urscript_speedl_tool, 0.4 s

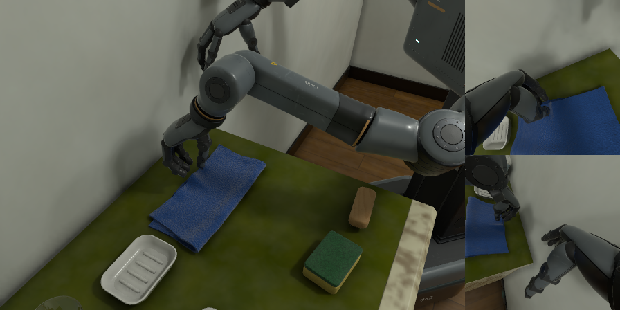R -6 408 759, 0 100 0, -97 0 -25, 96, tips 17 -13 122, 29 106 124, 6 107 125, -18 107 121. L -85 527 564, 13 99 -3, 97 -13 -20, 11, tips 17 -33 124, 25 -60 125, 6 -60 125, -14 -61 121. Camera 1320, -1 67 74, 100 1 0

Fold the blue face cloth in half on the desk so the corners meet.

speedl(in_tool([0.000, 0.000, 0.000, 0.00, 0.00, 0.00]), a=5) # right
rq_move(0) # right
set_thumb([0.000, 0.000, 0.000]) # right
set_index([0.000, 0.000, 0.000]) # right
set_middle([0.000, 0.000, 0.000]) # right
set_ring([0.000, 0.000, 0.000]) # right
speedl(in_tool([-0.023, -0.013, -0.002, 0.01, 0.01, -0.22]), a=5) # left
rq_move(182) # left
set_thumb([0.000, 0.027, 0.000]) # left
set_index([0.003, -0.027, 0.000]) # left
set_middle([0.000, -0.028, 0.000]) # left
set_ring([-0.004, -0.025, 0.000]) # left
